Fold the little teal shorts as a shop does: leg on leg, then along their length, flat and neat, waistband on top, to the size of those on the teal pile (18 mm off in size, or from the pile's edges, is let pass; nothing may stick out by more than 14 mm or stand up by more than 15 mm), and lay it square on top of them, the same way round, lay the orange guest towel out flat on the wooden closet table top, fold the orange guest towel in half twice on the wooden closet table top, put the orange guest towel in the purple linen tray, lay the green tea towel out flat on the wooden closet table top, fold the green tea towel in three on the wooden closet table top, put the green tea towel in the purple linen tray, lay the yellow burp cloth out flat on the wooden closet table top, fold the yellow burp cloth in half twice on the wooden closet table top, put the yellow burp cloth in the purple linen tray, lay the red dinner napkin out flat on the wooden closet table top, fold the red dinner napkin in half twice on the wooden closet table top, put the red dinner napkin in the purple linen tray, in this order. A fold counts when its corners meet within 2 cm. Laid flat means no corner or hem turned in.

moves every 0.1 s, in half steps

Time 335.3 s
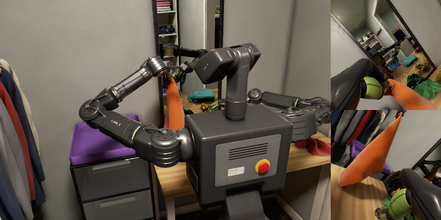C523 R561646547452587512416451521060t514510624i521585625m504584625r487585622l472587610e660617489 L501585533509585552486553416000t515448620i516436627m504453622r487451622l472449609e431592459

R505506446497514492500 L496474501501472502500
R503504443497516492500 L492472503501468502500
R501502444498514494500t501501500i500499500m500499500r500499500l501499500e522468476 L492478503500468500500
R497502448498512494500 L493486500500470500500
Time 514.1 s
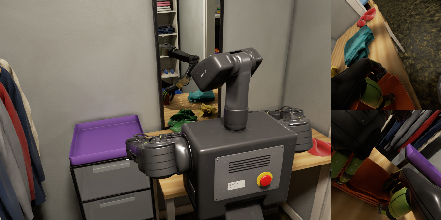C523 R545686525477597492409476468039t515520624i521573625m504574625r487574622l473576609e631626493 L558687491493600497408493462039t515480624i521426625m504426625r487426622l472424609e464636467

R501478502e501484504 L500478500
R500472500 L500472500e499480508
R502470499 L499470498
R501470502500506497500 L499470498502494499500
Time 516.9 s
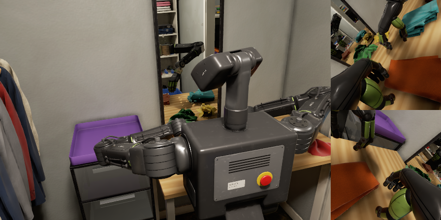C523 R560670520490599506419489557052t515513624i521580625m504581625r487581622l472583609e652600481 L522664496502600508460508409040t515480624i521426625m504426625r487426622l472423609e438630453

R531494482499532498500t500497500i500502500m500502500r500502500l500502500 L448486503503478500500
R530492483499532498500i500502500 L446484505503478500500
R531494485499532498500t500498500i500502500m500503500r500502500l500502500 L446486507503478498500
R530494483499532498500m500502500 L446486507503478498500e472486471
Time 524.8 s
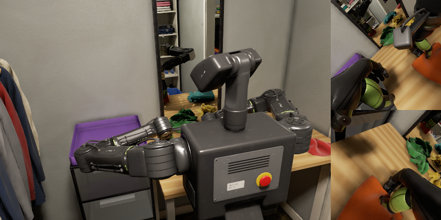C523 R532680517505599487460514591006t516538623i521559625m504559625r487554622l472556609e614607501 L496658499501599514496514401040t515480624i521426625m504426625r487426622l472423609e425626439

hold
hold
R504498499
hold
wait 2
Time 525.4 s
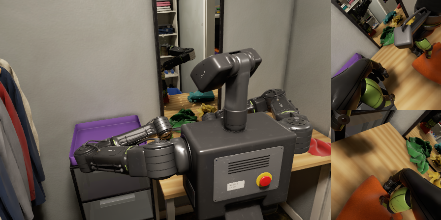C523 R533680518505599487460514591006t516538623i521559625m504560625r487554622l472556609e615607501 L496658499501599514496514401040t515480624i521426625m504426625r487426622l472423609e425626439

R501504502
R499512506499500498500
R498518507496500498500
R498520507493500498500
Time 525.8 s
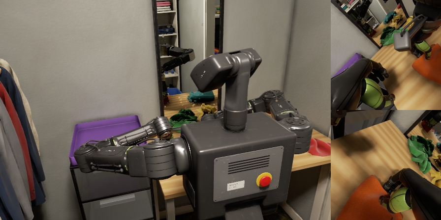C523 R532683519506599485460516590006t516538623i521559625m504559625r487554622l472556609e614608501 L496658499501599514496514401040t515480624i521426625m504426625r487426622l472423609e425626439

R498520507493500498500
R496518508495500496500
R497516510496500498500
R499514508494500499500
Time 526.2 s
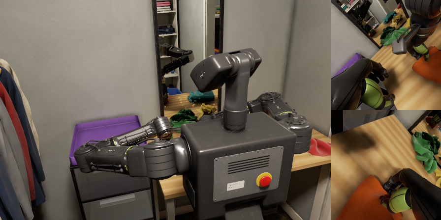C523 R532687521508598481461521590006t516538623i521559625m504559625r487554622l472556609e611610501 L496658499501599514496514401040t515480624i521426625m504426625r487426622l472423609e425626439

R499508506494500499500
R498504504
R498500504t500509497i500494498m500496499r500501500l500501500
R498498504503500500500t499498500i500501500m500502500r500507500l500507500
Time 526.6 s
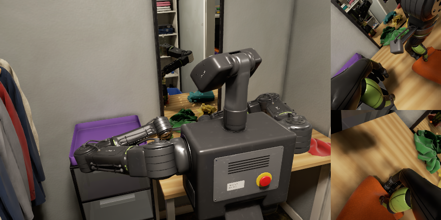C523 R531688522509597479461523589007t516538623i521559625m504560625r487555622l472557609e610611502 L496658499501599514496514401040t515480624i521426625m504426625r487426622l472423609e425626439

R498498504t499492501i500505500m500505500r500511500l499510500
R501500504503500500500t499491501i500506500m500505500r500508500l500507500
R501498504504500502500t499486501i500510500m500508500r500509500l500509500
R501498504504500502500i500505500m500505500r500505500e500494500
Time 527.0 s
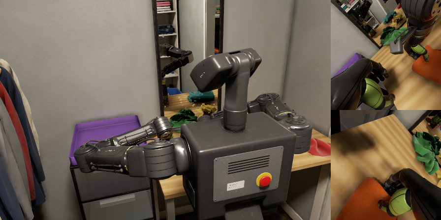C523 R530688523508598481460520590027t515526625i521568625m504567625r487567622l472568609e609612502 L496658499501599514496514401040t515480624i521426625m504426625r487426622l472423609e425626439

R500498503504500502500t499485499i500508500m500508500r500509500l500510500
R500496503504500502500t500495500i500503500m500504500r500505500l500505500
R498498501504500502500t500494500i500508500m500509500r500509500l500509500
R500496503504500502500
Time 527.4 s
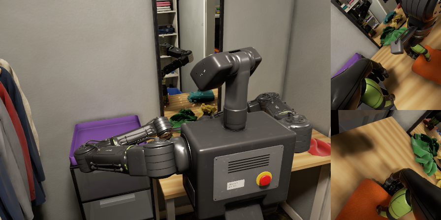C523 R530688525507598484460517590044t515516624i521575625m504576625r487576622l472578610e609611502 L496658499501599514496514401040t515480624i521426625m504426625r487426622l472423609e425626439

R500492503504500502500t500498500
R500486503507500502500
R498480504507500502500
R498476504507500502500
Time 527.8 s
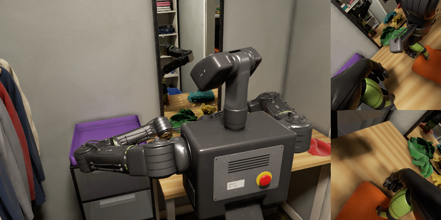C523 R529685526505599488460513591048t515515624i521578625m504579625r487578622l472581609e610610502 L496658499501599514496514401040t515480624i521426625m504426625r487426622l472423609e425626439

R498472501507500502500
R498470501505500504500
R500472503505500504500
R502476503507498502500t500502500r500498500l500498500
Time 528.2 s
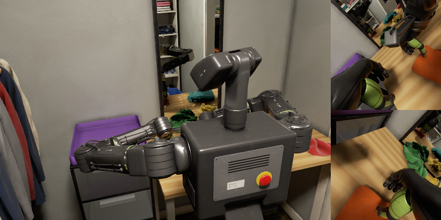C523 R529680527503600493460508591048t515515624i521578625m504579625r487578622l472581609e611608501 L496658499501599514496514401040t515480624i521426625m504426625r487426622l472423609e425626439

R504482502507488502500t501507500i500498500m500498500
R505484504506478505500t500505500i500496500m500495500r500495500l500496500
R510484503505470506500i500495500m500495500l500496500e532488494
R514484502505468506500t500504500i500498500m500499500r500495500l500495500e539486492
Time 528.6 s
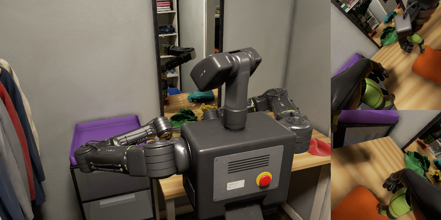C523 R530676528500600497444503583039t515520624i521574625m504574625r487574622l472576609e616606500 L496658499501599514496514401040t515480624i521426625m504426625r487426622l472423609e425626439

R518484501505468506500i500496500m500496500e541490488
R521484502505468506500i500499500m500498500r500495500l500495500e543492488
R526488501503468508500t501508498i500495499m500496499l500496500e544490485 Le501498502
R528490502503468508500t500504500i500496500m500495500r500494500l500495500
